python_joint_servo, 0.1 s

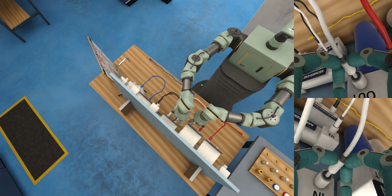R joints 98 13 -87 46 132 -113 -24, 667 -116 335, 7 10 -99, -8 99 10, 7, tips 0 -15 132, 6 7 132, -6 9 131. L joints 96 3 -86 61 124 -107 3, 609 -35 307, 11 -10 -99, -1 99 -10, 8, tips 0 15 133, 8 -6 132, -4 -9 131. Torso joints 391. Base. Camera 919 -105 1301, -20 -26 -94, -69 72 -5
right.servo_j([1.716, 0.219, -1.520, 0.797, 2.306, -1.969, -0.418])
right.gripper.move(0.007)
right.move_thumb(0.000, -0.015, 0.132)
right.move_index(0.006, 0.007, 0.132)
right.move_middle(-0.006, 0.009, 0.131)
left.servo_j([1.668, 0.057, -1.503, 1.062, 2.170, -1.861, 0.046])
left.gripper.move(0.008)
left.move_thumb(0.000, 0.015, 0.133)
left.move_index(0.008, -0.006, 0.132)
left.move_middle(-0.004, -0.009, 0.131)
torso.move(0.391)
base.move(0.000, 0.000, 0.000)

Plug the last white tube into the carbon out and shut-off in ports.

right.servo_j([1.713, 0.207, -1.517, 0.769, 2.301, -1.971, -0.432])
right.gripper.move(0.000)
right.move_thumb(0.000, -0.004, 0.126)
right.move_index(-0.004, -0.002, 0.123)
right.move_middle(0.001, 0.000, 0.124)
left.servo_j([1.665, 0.052, -1.501, 1.046, 2.166, -1.861, 0.035])
left.gripper.move(0.000)
left.move_thumb(0.000, 0.003, 0.126)
left.move_index(-0.003, 0.002, 0.123)
left.move_middle(0.002, 0.002, 0.123)
